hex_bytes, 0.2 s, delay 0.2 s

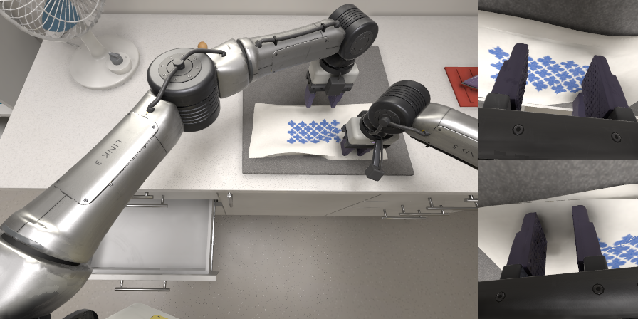R 286 522 236, 0 100 0, -100 0 1, 28. L 208 486 355, 0 99 -15, 100 0 2, 52. Base. Camera 1462, 0 93 36, 100 0 0

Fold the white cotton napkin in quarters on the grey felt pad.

7FA796806800800800B4380080080080080080071A800800800
